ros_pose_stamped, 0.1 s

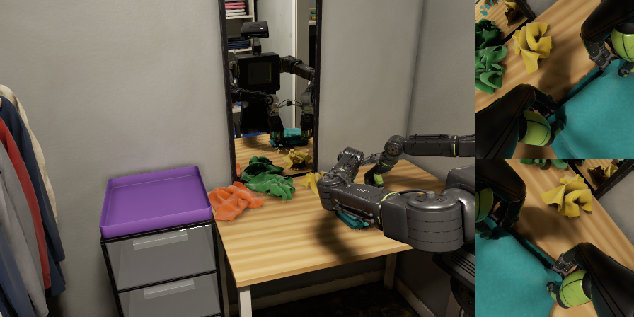R 619 -133 846, -30 -2 -95, 93 23 -30, 6, tips 15 39 123, 21 60 125, 4 60 125, -13 55 122, -28 56 109. L 602 6 847, -30 -5 -95, -95 3 30, 0, tips 23 -44 122, 26 -60 127, 4 -55 124, -13 -52 122, -27 -53 109. Base. Camera -412 740 1580, 88 -27 -40, -32 -95 -6
right_pose: {position: {x: 0.6195, y: -0.1332, z: 0.8462}, orientation: {x: -0.613, y: -0.775, z: 0.103, w: 0.114}}
right_gripper: {position: 0.0058}
right_thumb: {thumb_x: 0.0148, thumb_y: 0.0392, thumb_z: 0.1226}
right_index: {index_x: 0.0212, index_y: 0.0600, index_z: 0.1253}
right_middle: {middle_x: 0.0042, middle_y: 0.0598, middle_z: 0.1246}
right_ring: {ring_x: -0.0128, ring_y: 0.0553, ring_z: 0.1219}
right_little: {little_x: -0.0278, little_y: 0.0564, little_z: 0.1091}
left_pose: {position: {x: 0.6016, y: 0.0057, z: 0.8474}, orientation: {x: 0.693, y: -0.705, z: -0.087, w: 0.126}}
left_gripper: {position: 0.0000}
left_thumb: {thumb_x: 0.0232, thumb_y: -0.0443, thumb_z: 0.1216}
left_index: {index_x: 0.0258, index_y: -0.0605, index_z: 0.1265}
left_middle: {middle_x: 0.0042, middle_y: -0.0548, middle_z: 0.1243}
left_ring: {ring_x: -0.0126, ring_y: -0.0516, ring_z: 0.1218}
left_little: {little_x: -0.0273, little_y: -0.0531, little_z: 0.1094}
base: {forward: 0.0000, left: 0.0000, turn_left: 0.000}

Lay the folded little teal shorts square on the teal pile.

right_pose: {position: {x: 0.6265, y: -0.1338, z: 0.8421}, orientation: {x: -0.613, y: -0.775, z: 0.104, w: 0.116}}
right_gripper: {position: 0.0002}
right_thumb: {thumb_x: 0.0168, thumb_y: 0.0509, thumb_z: 0.1185}
right_index: {index_x: 0.0205, index_y: 0.0500, index_z: 0.1217}
right_middle: {middle_x: 0.0043, middle_y: 0.0564, middle_z: 0.1231}
right_ring: {ring_x: -0.0126, ring_y: 0.0547, ring_z: 0.1216}
right_little: {little_x: -0.0278, little_y: 0.0563, little_z: 0.1091}
left_pose: {position: {x: 0.6085, y: 0.0052, z: 0.8395}, orientation: {x: 0.694, y: -0.704, z: -0.091, w: 0.125}}
left_thumb: {thumb_x: 0.0199, thumb_y: -0.0698, thumb_z: 0.1080}
left_index: {index_x: 0.0199, index_y: -0.0377, index_z: 0.1167}
left_middle: {middle_x: 0.0049, middle_y: -0.0485, middle_z: 0.1210}
left_ring: {ring_x: -0.0126, ring_y: -0.0524, ring_z: 0.1217}
left_little: {little_x: -0.0273, little_y: -0.0530, little_z: 0.1094}
base: {forward: 0.0001, left: 0.0001, turn_left: 0.000}
